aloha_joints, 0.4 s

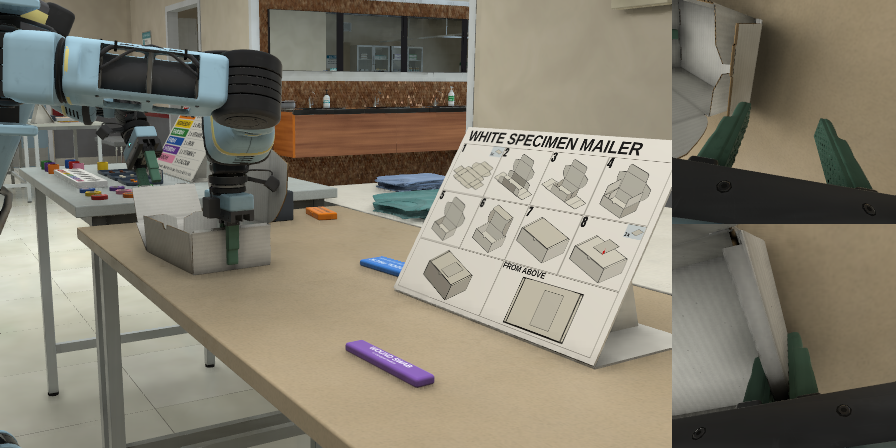R joints 110 25 -106 100 83 -73 76, 468 -91 25, 0 0 -100, 0 -100 0, 9. L joints 123 69 -114 101 -54 59 -164, 470 306 117, 0 -59 -81, 0 81 -59, 59. Torso joints 426. Base. Camera -138 -1355 331, 54 82 -17, 83 -55 0
[2.153, 1.211, -1.990, 1.758, -0.938, 1.033, -2.867, 0.54, 1.919, 0.441, -1.852, 1.739, 1.442, -1.274, 1.333, 0.08, 0.426, 0.000, 0.000, 0.000]

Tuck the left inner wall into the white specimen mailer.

[2.093, 1.190, -1.984, 1.751, -0.915, 0.976, -2.900, 0.54, 1.910, 0.442, -1.856, 1.734, 1.439, -1.265, 1.327, 0.06, 0.426, 0.000, 0.000, 0.000]
